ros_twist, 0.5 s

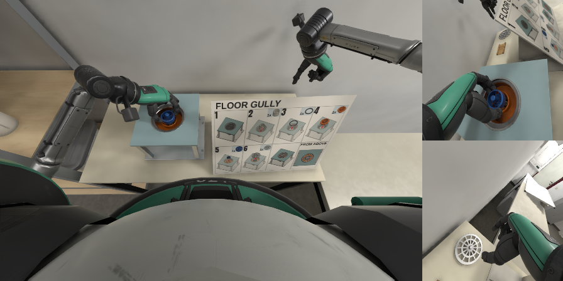R 544 -371 171, 0 0 -100, 17 -98 0, 37, tips 15 11 125, 15 82 126, 6 43 74, -9 40 66, -21 39 59. L 377 156 163, 0 0 -100, -63 77 0, 42, tips 15 -19 125, 24 -75 125, 6 -75 125, -10 -42 58, -22 -42 52. Base. Head 0 62. Camera 82 0 572, 43 0 -90, 0 -100 0

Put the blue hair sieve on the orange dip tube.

right_twist: {linear: {x: 0.000, y: 0.000, z: 0.000}, angular: {x: 0.00, y: 0.00, z: 0.00}}
right_gripper: {position: 0.037}
right_thumb: {thumb_x: 0.000, thumb_y: 0.000, thumb_z: 0.000}
right_index: {index_x: 0.000, index_y: 0.000, index_z: 0.000}
right_middle: {middle_x: 0.000, middle_y: 0.000, middle_z: 0.000}
right_ring: {ring_x: 0.000, ring_y: 0.000, ring_z: 0.000}
right_little: {little_x: 0.000, little_y: 0.000, little_z: 0.000}
left_twist: {linear: {x: 0.001, y: 0.003, z: -0.011}, angular: {x: 0.00, y: 0.00, z: 0.00}}
left_gripper: {position: 0.027}
left_thumb: {thumb_x: 0.000, thumb_y: 0.000, thumb_z: 0.000}
left_index: {index_x: 0.000, index_y: 0.000, index_z: 0.000}
left_middle: {middle_x: 0.003, middle_y: 0.000, middle_z: 0.002}
left_ring: {ring_x: 0.000, ring_y: 0.000, ring_z: 0.000}
left_little: {little_x: 0.000, little_y: 0.000, little_z: 0.000}
cmd_vel: {linear: {x: 0.000, y: 0.000}, angular: {z: 0.000}}
head: {pan: 0.00, tilt: 0.00}
